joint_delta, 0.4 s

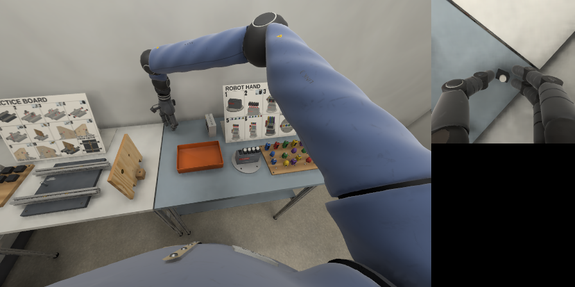R joints 102 -12 -109 71 -70 18 129, 752 333 40, 0 6 -100, 69 72 4, 33, tips 0 -29 177, 15 27 178, -15 27 178. Torso joints 579. Base. Camera 135 7 611, 65 6 -75, 9 -100 0

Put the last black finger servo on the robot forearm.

R495500498500503496500500t500500500i500499500m500500500 B500500500
